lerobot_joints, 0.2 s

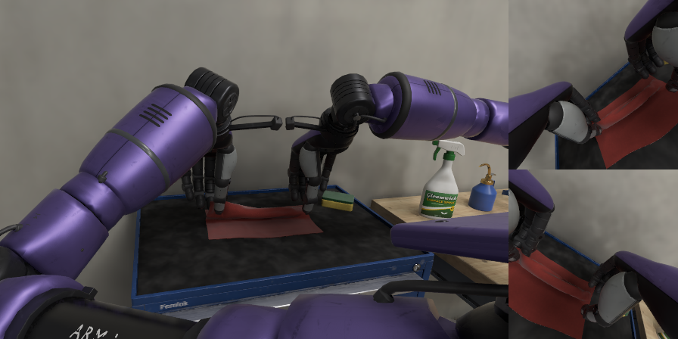R joints 99 1 -84 84 -124 94 -93, 799 140 57, 0 2 -100, 99 -12 0, 54, tips 26 41 217, 36 122 219, 7 122 219, -22 123 212, -48 126 191. L joints 69 50 -45 109 57 -89 38, 812 379 59, 0 -2 -100, -99 12 0, 0, tips 26 -71 218, 37 -93 221, 7 -88 219, -22 -88 213, -48 -92 191. Torso joints 396. Camera 12 541 431, 90 -29 -32, -29 -96 5
{"right_j1.pos": 98.5, "right_j2.pos": 0.6, "right_j3.pos": -84.3, "right_j4.pos": 83.5, "right_j5.pos": -124.5, "right_j6.pos": 94.3, "right_j7.pos": -92.9, "right_grip.pos": 32, "right_thumb_x.pos": 26.1, "right_thumb_y.pos": 41.2, "right_thumb_z.pos": 217.4, "right_index_x.pos": 36.5, "right_index_y.pos": 122.0, "right_index_z.pos": 218.9, "right_middle_x.pos": 6.9, "right_middle_y.pos": 121.9, "right_middle_z.pos": 218.7, "right_ring_x.pos": -21.9, "right_ring_y.pos": 123.4, "right_ring_z.pos": 212.5, "right_little_x.pos": -48.4, "right_little_y.pos": 125.9, "right_little_z.pos": 191.2, "left_j1.pos": 69.3, "left_j2.pos": 49.9, "left_j3.pos": -45.0, "left_j4.pos": 108.8, "left_j5.pos": 57.3, "left_j6.pos": -88.9, "left_j7.pos": 37.9, "left_grip.pos": 0, "left_thumb_x.pos": 26.5, "left_thumb_y.pos": -70.6, "left_thumb_z.pos": 218.1, "left_index_x.pos": 37.5, "left_index_y.pos": -93.2, "left_index_z.pos": 220.9, "left_middle_x.pos": 6.7, "left_middle_y.pos": -88.4, "left_middle_z.pos": 218.7, "left_ring_x.pos": -21.6, "left_ring_y.pos": -87.7, "left_ring_z.pos": 212.9, "left_little_x.pos": -48.2, "left_little_y.pos": -92.0, "left_little_z.pos": 191.4, "t1.pos": 395.8}

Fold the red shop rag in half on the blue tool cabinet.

{"right_j1.pos": 98.5, "right_j2.pos": 0.8, "right_j3.pos": -84.3, "right_j4.pos": 83.5, "right_j5.pos": -124.5, "right_j6.pos": 94.1, "right_j7.pos": -93.1, "right_grip.pos": 32, "right_thumb_x.pos": 26.8, "right_thumb_y.pos": 41.4, "right_thumb_z.pos": 217.5, "right_index_x.pos": 36.4, "right_index_y.pos": 122.1, "right_index_z.pos": 218.9, "right_middle_x.pos": 6.8, "right_middle_y.pos": 122.3, "right_middle_z.pos": 218.6, "right_ring_x.pos": -21.9, "right_ring_y.pos": 123.5, "right_ring_z.pos": 212.4, "right_little_x.pos": -48.3, "right_little_y.pos": 126.1, "right_little_z.pos": 191.2, "left_j1.pos": 68.0, "left_j2.pos": 50.7, "left_j3.pos": -44.9, "left_j4.pos": 109.9, "left_j5.pos": 57.2, "left_j6.pos": -88.3, "left_j7.pos": 38.3, "left_grip.pos": 0, "left_thumb_x.pos": 29.3, "left_thumb_y.pos": -97.9, "left_thumb_z.pos": 208.2, "left_index_x.pos": 34.9, "left_index_y.pos": -75.4, "left_index_z.pos": 214.5, "left_middle_x.pos": 7.2, "left_middle_y.pos": -83.0, "left_middle_z.pos": 216.0, "left_ring_x.pos": -21.6, "left_ring_y.pos": -87.6, "left_ring_z.pos": 212.9, "left_little_x.pos": -48.2, "left_little_y.pos": -92.7, "left_little_z.pos": 191.3, "t1.pos": 395.8}
